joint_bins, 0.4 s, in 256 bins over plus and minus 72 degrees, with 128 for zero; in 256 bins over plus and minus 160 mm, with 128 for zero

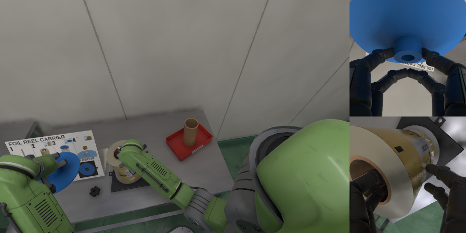R joints -26 -11 37 81 28 -100 -142, 515 2 193, 38 13 -91, -86 -30 -41, 58, tips 18 -37 146, 18 37 146, -18 37 146, -18 -36 146. L joints 5 -10 41 107 130 128 50, 543 257 372, 57 12 -81, -21 98 0, 35, tips 19 25 146, 18 -26 146, -18 -5 140, -18 5 140. Torso joints 822. Base. Camera 102 -37 927, 58 -32 -74, -48 -88 0

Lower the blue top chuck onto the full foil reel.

128 125 138 132 135 113 135 115 128 128 128 128 127 127 128 128 128 128 128 128 123 128 128 128 127 128 129 41 128 128 128 128 128 128 128 128 128 128 128 128 128 128 128 128
